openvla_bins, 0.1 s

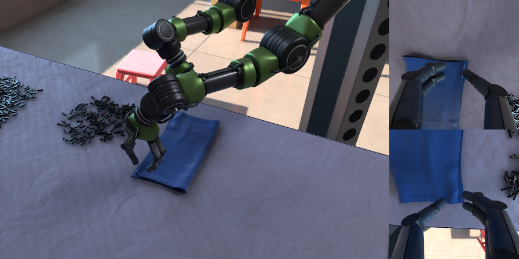R -52 -80 1284, -8 81 58, -97 -20 15, 30, tips 0 -24 146, 12 23 146, -12 23 147. L -136 87 1070, -4 82 57, -93 -24 29, 30, tips 0 24 145, 12 -23 147, -12 -23 147. Camera 1536, 3 -78 -62

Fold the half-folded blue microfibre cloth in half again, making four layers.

116 128 128 119 106 129 70 128 125 128 128 131 128 128 131 128 125 133 121 111 141 140 70 128 131 128 128 125 128 128 125 128
